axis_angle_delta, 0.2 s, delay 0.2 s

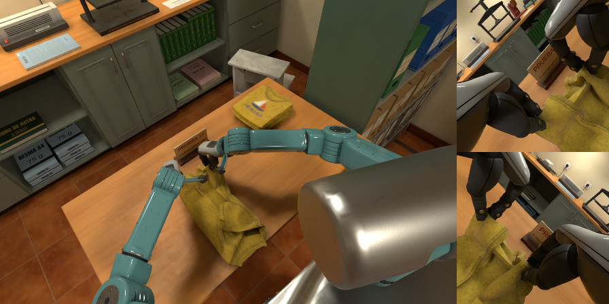R 611 -40 88, 4 8 -100, 97 24 5, 1, tips 14 38 124, 18 54 125, 5 54 124. L 618 77 94, 4 -8 -100, -97 24 -6, 0, tips 15 -35 125, 21 -50 126, 5 -50 125. Base. Camera 113 208 880, 50 -34 -80, -61 -79 -5

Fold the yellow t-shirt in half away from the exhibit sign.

right position: -2.5 0.1 1.9; rotation: 0.20 -0.98 -0.05 1.4; gripper: 0.0; thumb: 0.4 3.0 -1.4; index: 0.1 -1.9 -1.0; middle: 0.0 -0.8 -0.4
left position: -3.1 -0.1 2.1; rotation: -0.26 -0.96 -0.13 1.6; thumb: 0.4 -3.3 -1.5; index: -0.3 2.1 -1.1; middle: 0.0 0.9 -0.5
base: 0.0 0.0 0.0
